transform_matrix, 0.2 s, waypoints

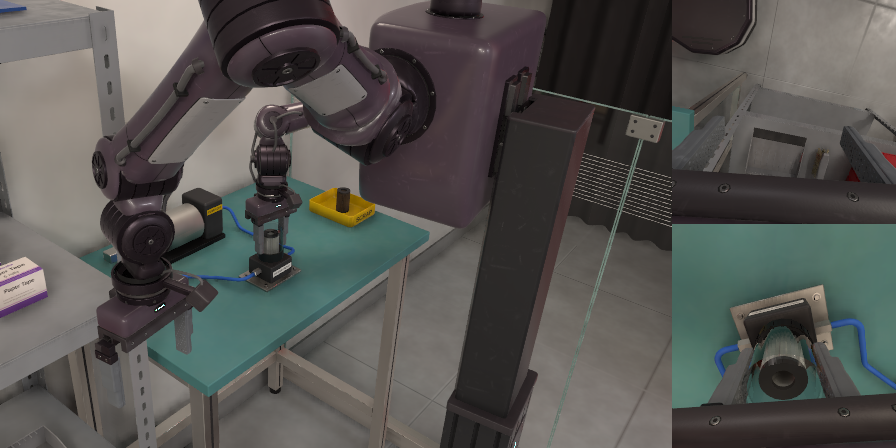R 467 -156 85, 0 0 -100, 29 96 0, 55. L 239 440 257, 0 0 -100, 0 100 0, 110. Base. Camera -259 899 831, 41 -78 -47, -87 -50 6
right matrix: -0.958 0.287 0.004 0.467 0.287 0.958 -0.001 -0.156 -0.004 0.000 -1.000 0.085; gripper: 0.055
left matrix: -1.000 0.000 -0.002 0.239 0.000 1.000 -0.002 0.440 0.002 -0.002 -1.000 0.257; gripper: 0.110
base: 0.000 0.000 0.000

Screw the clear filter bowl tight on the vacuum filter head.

right matrix: -0.985 0.173 0.003 0.466 0.173 0.985 -0.001 -0.156 -0.003 -0.001 -1.000 0.085; gripper: 0.068
left matrix: -1.000 0.000 -0.001 0.239 0.000 1.000 -0.001 0.440 0.001 -0.001 -1.000 0.257
